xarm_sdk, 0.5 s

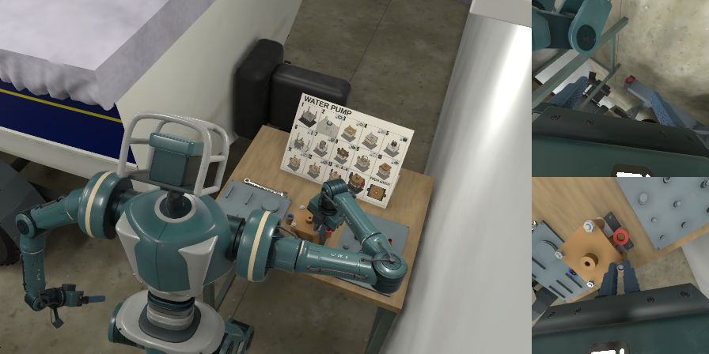R 332 -339 932, 6 10 -99, -48 -87 -12, 12. L 82 390 557, 61 -46 -64, 18 87 -46, 110. Base. Camera -761 -391 2283, 67 15 -72, 27 -96 6
right.set_servo_cartesian([332.5, -339.1, 931.7, -173.2, -0.3, -29.3])
right.set_gripper_position(93)
left.set_servo_cartesian([82.3, 390.4, 556.6, -144.6, 37.9, -167.9])
left.set_gripper_position(850)
base.move(0.0, 0.0, 0.0)

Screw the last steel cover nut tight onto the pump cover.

right.set_servo_cartesian([329.5, -338.6, 929.5, -172.9, -0.1, -97.6])
right.set_gripper_position(54)
left.set_servo_cartesian([82.5, 390.4, 556.8, -144.7, 37.8, -167.9])
